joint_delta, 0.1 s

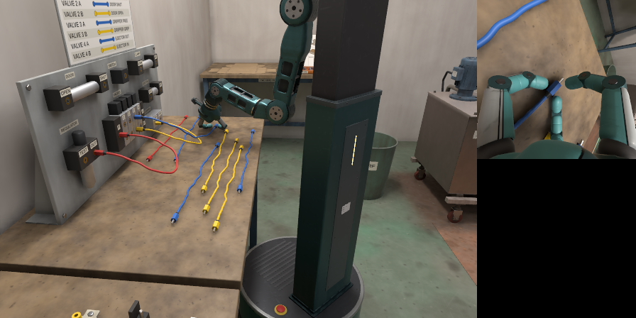R joints -23 3 107 -6 -72 120, 494 60 813, 43 -52 -74, -43 -84 34, 32, tips 0 -24 137, 21 12 137, -21 12 136. Torso joints 656. Base. Camera -690 864 1290, 71 -56 -42, -62 -78 -2

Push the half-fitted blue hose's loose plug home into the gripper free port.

R502492503512508488501t500500500i500500500m500500500 B500500500
